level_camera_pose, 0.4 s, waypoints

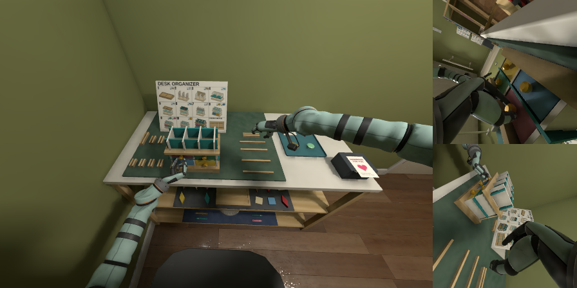R 186 426 458, 1 91 42, -93 -15 35, 22, tips 13 15 104, 12 64 105, 5 37 62. L -160 517 392, 7 -26 96, -100 -1 7, 7, tips 12 -25 105, 13 -51 105, 6 -37 53. Base. Camera 1429, 0 73 69, 100 0 0
R546606364501591542407485535022t500500500i500500500m500500500 L460629348507474596400499507007t500500500i500500500m500500500 B500500500

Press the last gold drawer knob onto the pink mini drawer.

L460629349507474596400499507000t502491498i501509497
